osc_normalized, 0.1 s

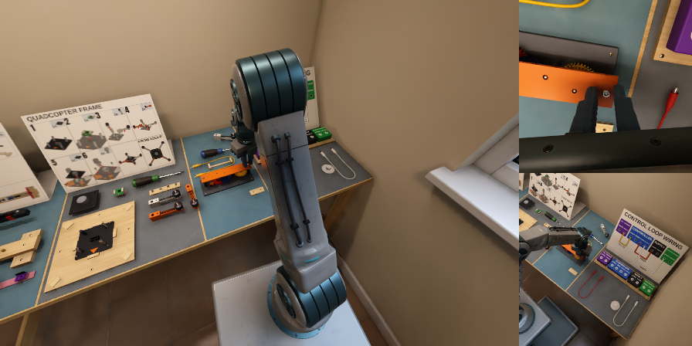R 547 8 73, 1 0 -100, 34 -94 1, 18. Base. Camera -2 127 642, 63 -20 -75, -29 -96 0

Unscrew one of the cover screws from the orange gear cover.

[-0.001, -0.002, 0.001, 0.000, 0.000, -0.005, 0.68, 0.000, 0.000, 0.000]
